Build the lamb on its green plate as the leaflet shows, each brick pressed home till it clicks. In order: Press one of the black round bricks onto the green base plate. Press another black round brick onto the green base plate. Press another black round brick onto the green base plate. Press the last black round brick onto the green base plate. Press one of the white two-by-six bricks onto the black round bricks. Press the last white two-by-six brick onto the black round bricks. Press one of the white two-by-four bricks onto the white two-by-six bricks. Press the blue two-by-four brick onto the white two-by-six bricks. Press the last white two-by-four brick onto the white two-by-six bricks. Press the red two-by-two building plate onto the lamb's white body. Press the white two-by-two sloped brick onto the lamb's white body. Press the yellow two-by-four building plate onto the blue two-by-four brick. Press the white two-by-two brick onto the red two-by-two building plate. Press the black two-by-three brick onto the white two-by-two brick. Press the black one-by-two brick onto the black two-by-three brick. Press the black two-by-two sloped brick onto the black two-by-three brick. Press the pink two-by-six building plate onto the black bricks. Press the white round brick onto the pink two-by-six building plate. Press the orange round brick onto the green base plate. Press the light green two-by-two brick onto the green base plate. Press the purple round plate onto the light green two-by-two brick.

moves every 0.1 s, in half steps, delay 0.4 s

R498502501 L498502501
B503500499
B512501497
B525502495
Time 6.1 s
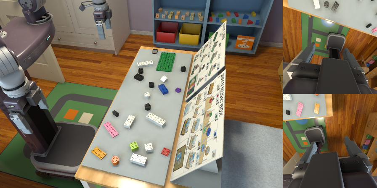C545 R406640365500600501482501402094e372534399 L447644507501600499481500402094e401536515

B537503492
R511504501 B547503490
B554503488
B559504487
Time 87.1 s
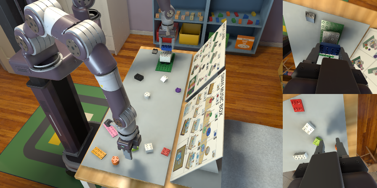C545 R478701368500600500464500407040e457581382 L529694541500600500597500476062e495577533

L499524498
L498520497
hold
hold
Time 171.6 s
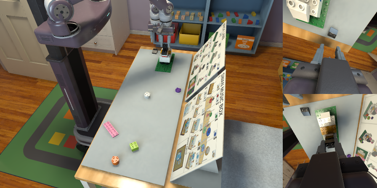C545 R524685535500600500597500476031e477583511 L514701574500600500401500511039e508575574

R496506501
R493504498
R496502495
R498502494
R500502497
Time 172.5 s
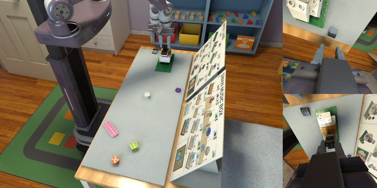C545 R524686535500600500597500476031e477583511 L514701574500600500401500511039e508575574

R497522500
R496528498
R496532498
R496532498
hold
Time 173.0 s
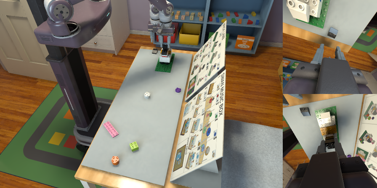C545 R524686535500600500597500476031e478584511 L514701574500600500401500511039e508575574

R496508498
R496498498
R496496498
hold
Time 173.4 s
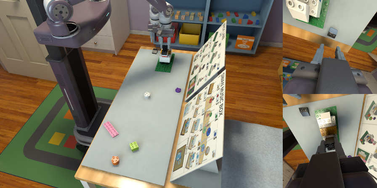C545 R524688535499600499597500476031e478586512 L514701574500600500401500511039e508575574

R497496500
hold
hold
hold
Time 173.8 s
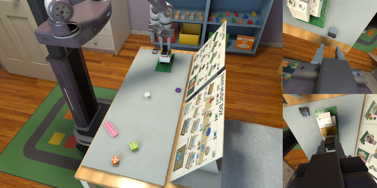C545 R524688535500600500597500476031e478585512 L514701574500600500401500511039e508575574

R499500498500500500515 L499502498500500500497
hold
hold
hold
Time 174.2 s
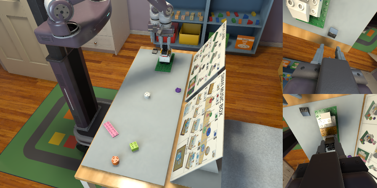C545 R524687535500600500597500476031e478585512 L514701574500600500401500511039e508575574

R496498498 L497500500
R496484498
R494468492500502500500 L498498497
R476460463500516500500 L496498495
R456464426500530500500 L497498492500502500500
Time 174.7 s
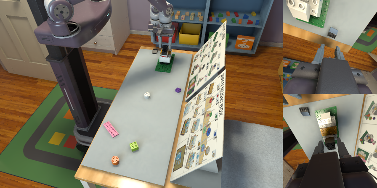C545 R524687535500600499597500476046e478585512 L514701574500600500401500511036e508575574

R439482401500542500500 L496500488500504500500
R432500388500548500500 L496502488500506500500
R431514384501554502500 L496504491501508502500
R431520387501558502500 L497504492500508503500
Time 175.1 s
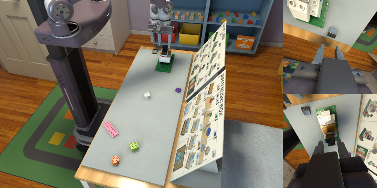C545 R522681532500600499596500471046e476577510 L514701574500600500401500511036e508575573

R431524387498562501500 L496504491501508504500
R431526387498564501500 L496504491501506504500
R431528387498566501500 L496504491500506503500
R431530387500566500500 L494504492500508503500
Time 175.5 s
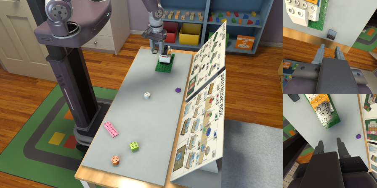C545 R509680509500600500581500441046e474565498 L513701572499600500401499516036e508575572

R431532387500568500500 L497504492501508504500
R432532388500568500500 L497504492500506503500
R432532388498568501500 L494506492500506503500
R431534387500568500500 L494506492500508503500
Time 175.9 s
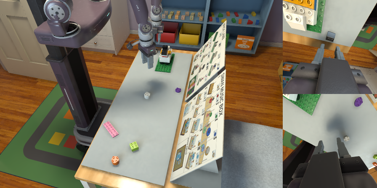C545 R496684486500600500546500411046e473562483 L513702570496600500402496521036e508576570

R431536387500568500500 L497506492500508500500
R432536388500564500500 L498504491499508498500
R432536388500562500500 L497506492500506500500
R433536390500560500500 L497506492500506500500
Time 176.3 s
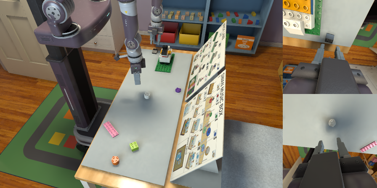C545 R480691459500600500492500400046e470567458 L512702568493600500404493527036e509577568

R435538391500556500500 L497508492500506500500
R437538392497550500500 L497508492
R444534404497542500500 L498508494499502496500
R455528421498532501500 L500508497498500491500
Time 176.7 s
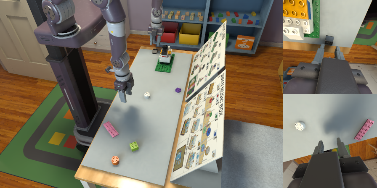C545 R468698438500600500453500412046e463572441 L512703567493600500405493531036e509578567

R469520446500520500500 L500506500500500490500
R480514465499510498500 L500504500500500490500
R491508482
Re488498514 Le519494498
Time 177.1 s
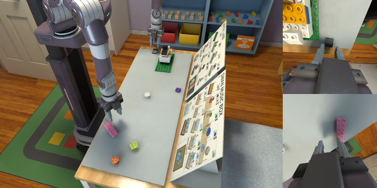C545 R455705417500600500424500435046e450580422 L511704565494600501406494534036e509579565

hold
R498500501
hold
hold
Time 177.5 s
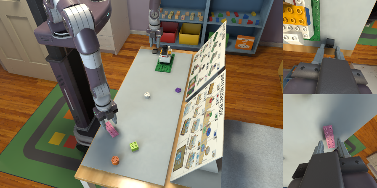C545 R451708408500600500418500442046e445583417 L512705564500600500406500534036e508579565

hold
hold
R501502502 L500504503
R501502504 L501504504
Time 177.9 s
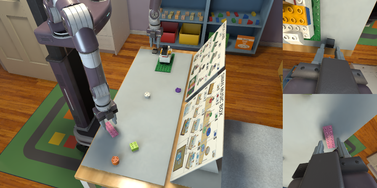C545 R451708408500600500418500442046e443583419 L512705565500600500406500534036e511579565

hold
hold
hold
L496510498
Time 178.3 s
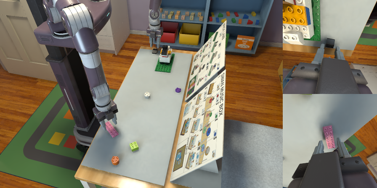C545 R451708408500600500418500442046e443583419 L512705565500600500406500534036e511579565

L495518496500502500500
L496526498
L497528500
L498530501
L498528501
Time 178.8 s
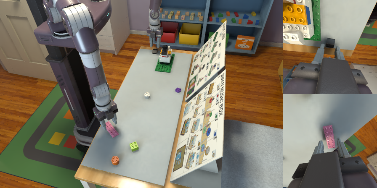C545 R451708409500600500418500442046e443583419 L512706565500600500406500534036e511580565

L498520501
L500512500
hold
L498504501
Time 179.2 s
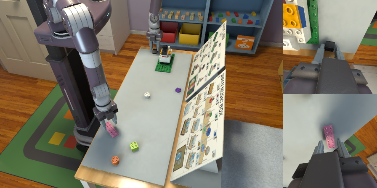C545 R451708409500600500418500442046e443583419 L511711564500600500406500535036e512585564

hold
hold
L498502501500500500463
hold
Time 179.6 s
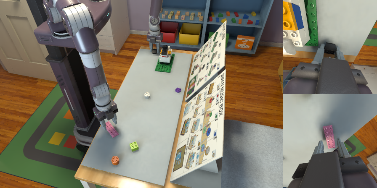C545 R451708409500600500418500442046e443583419 L511714564500600500406500535036e512588564

hold
hold
hold
hold
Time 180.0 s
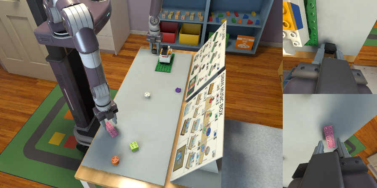C545 R451708409500600500418500442046e443583419 L511714564500600501406500535030e512588564

L498498501
L497484500498500504500
L492466496499500508500
L477442480502498509500
L464422462502496509500
L467408444502494506500
L483406435502494503500
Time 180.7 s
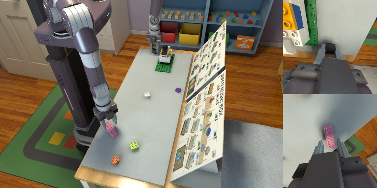C545 R451708409500600500418500442046e443583419 L511713564499600500406499535030e512587564

L507412430502494503500
L530422427501494502500
L552434423501492502500
L566450422502492499500
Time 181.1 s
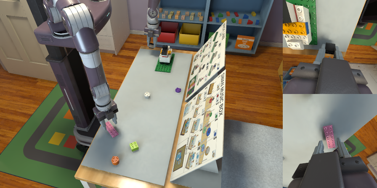C545 R451708409500600500418500442046e443583419 L506697556494600501406494532030e507571556

L569474429499494496500
L561496441497496492500
L539514465496498491500
L519520485496498491500
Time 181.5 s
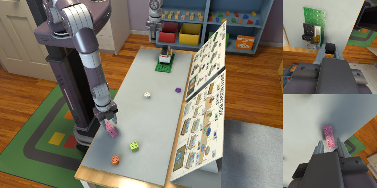C545 R451708409500600500418500442046e443584419 L511680540494600502404493527030e498556545

L505516496495500494500
R498500501
hold
hold
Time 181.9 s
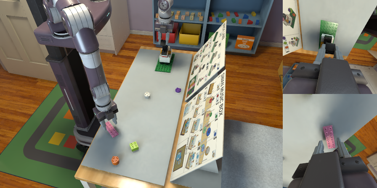C545 R451708409500600500418500442046e443583419 L523678527498600501403498524030e498558539

hold
L500512500
L499522496
L498526497
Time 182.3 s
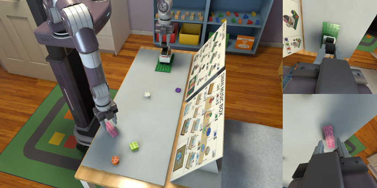C545 R451708408500600500418500442046e443583419 L524679527500600499403500524030e498559539

L500524500
L500522503
L499518506
L499510506
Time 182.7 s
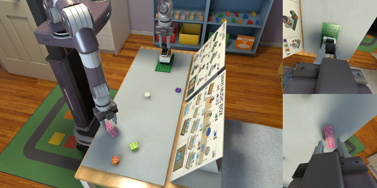C545 R451708408500600500418500442046e443583419 L524682526500600500403500524030e499561539

hold
hold
L498502501
hold
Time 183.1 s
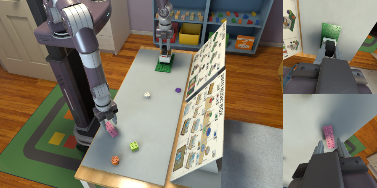C545 R451708408500600500418500442046e443583419 L524686526500600500403500524030e500564538

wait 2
L498504504500502500500
L497508502
L498508501
L500508500
L502508499
L503508500
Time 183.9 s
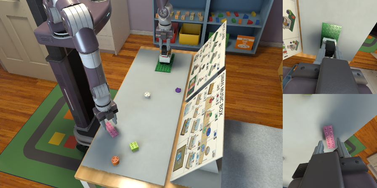C545 R451708408500600500418500442046e443583419 L524686526500600500403500525030e500565538

L502510503
L500510503
hold
L500512503
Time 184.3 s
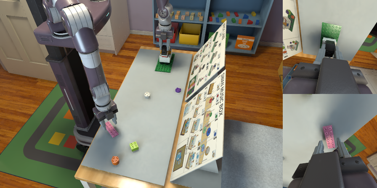C545 R451708409500600500418500442046e443583419 L524686526500600500403500525030e500565538

L498520501
L498530501
L500536503
L500536503
